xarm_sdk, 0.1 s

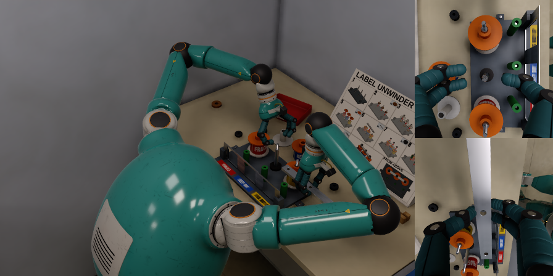R 388 -133 1001, 1 0 -100, -100 -5 -1, 17, tips 0 -18 144, 12 16 145, -12 16 145. L 454 101 991, 8 -43 -90, -100 0 -9, 48, tips 0 33 130, 12 -32 130, -12 -31 130. Base. Camera -437 -959 2104, 39 68 -63, 86 -51 -2
right.set_servo_cartesian([387.6, -133.5, 1001.4, -179.5, 0.1, -87.1])
right.set_gripper_position(116)
right.move_thumb(0.0, -18.3, 144.5)
right.move_index(11.5, 16.0, 145.4)
right.move_middle(-11.5, 16.0, 145.2)
left.set_servo_cartesian([453.9, 101.4, 991.3, -174.4, -25.2, -92.7])
left.set_gripper_position(321)
left.move_thumb(0.0, 33.2, 129.9)
left.move_index(11.5, -31.7, 130.4)
left.move_middle(-11.5, -31.4, 130.4)
base.move(0.0, 0.0, 0.0)

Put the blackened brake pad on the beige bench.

right.set_servo_cartesian([387.7, -133.4, 1001.9, -179.5, 0.1, -87.1])
right.set_gripper_position(15)
right.move_thumb(0.0, 15.7, 125.5)
right.move_index(11.5, -13.1, 130.4)
right.move_middle(-11.5, -14.2, 128.8)
left.set_servo_cartesian([453.4, 100.9, 986.7, -174.4, -25.3, -92.6])
left.set_gripper_position(324)
left.move_thumb(0.0, 33.4, 129.7)
left.move_index(11.5, -31.9, 130.3)
left.move_middle(-11.5, -31.5, 130.3)
base.move(0.1, 0.0, 0.0)
